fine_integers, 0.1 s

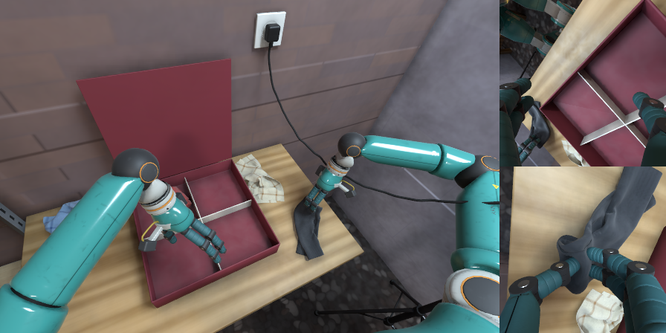R 478 -249 790, -7 30 -95, -20 93 31, 5, tips 0 -11 144, 12 12 146, -12 12 146. L 486 144 906, -31 -22 -93, 76 54 -38, 120, tips 0 70 145, 12 -68 146, -12 -68 146. Base. Camera 252 190 1447, 53 -39 -75, -51 -85 8
47804,-24942,78952,3318,-30484,-4822,544,0,-1086,14360,1152,1177,14602,-1151,1158,14567,48597,14367,90616,-13404,-25939,5054,12010,0,6960,14529,1151,-6767,14646,-1151,-6752,14646,0,0,0

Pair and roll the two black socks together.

47788,-24834,79395,3303,-30130,-6518,0,0,-516,14158,1152,510,14358,-1152,600,14350,48598,14362,90608,-13405,-25936,5048,11993,0,6917,14488,1152,-6740,14680,-1152,-6705,14704,5,5,0
